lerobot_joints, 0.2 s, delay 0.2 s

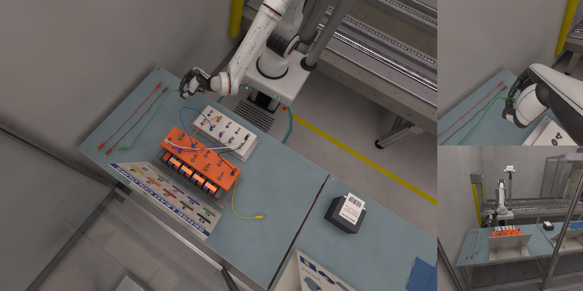R joints 9 7 130 139 -68 36, 482 -277 148, 53 -50 -68, -81 -55 -23, 0, tips 25 50 155, 26 78 157, 10 64 89, -15 61 80, -32 59 73. Torso joints 525. Base. Camera 943 160 1113, -32 -14 -94, -53 85 5
{"j1.pos": 9.0, "j2.pos": 6.5, "j3.pos": 129.5, "j4.pos": 139.5, "j5.pos": -68.1, "j6.pos": 35.8, "grip.pos": 0, "thumb_x.pos": 25.5, "thumb_y.pos": 50.5, "thumb_z.pos": 154.9, "index_x.pos": 26.0, "index_y.pos": 77.9, "index_z.pos": 157.0, "middle_x.pos": 9.6, "middle_y.pos": 63.8, "middle_z.pos": 89.0, "ring_x.pos": -14.8, "ring_y.pos": 61.1, "ring_z.pos": 79.8, "little_x.pos": -31.6, "little_y.pos": 59.3, "little_z.pos": 72.7, "t1.pos": 524.7, "forward.pos": 0.0, "left.pos": 0.0, "turn_left.pos": 0.0}

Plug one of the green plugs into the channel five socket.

{"j1.pos": 10.1, "j2.pos": 18.6, "j3.pos": 129.7, "j4.pos": 140.2, "j5.pos": -68.6, "j6.pos": 35.2, "grip.pos": 0, "thumb_x.pos": 26.5, "thumb_y.pos": 57.4, "thumb_z.pos": 152.0, "index_x.pos": 27.0, "index_y.pos": 71.9, "index_z.pos": 153.4, "middle_x.pos": 9.5, "middle_y.pos": 63.8, "middle_z.pos": 89.7, "ring_x.pos": -15.0, "ring_y.pos": 61.4, "ring_z.pos": 79.4, "little_x.pos": -31.0, "little_y.pos": 59.3, "little_z.pos": 72.7, "t1.pos": 524.8, "forward.pos": 0.0, "left.pos": 0.0, "turn_left.pos": 0.0}
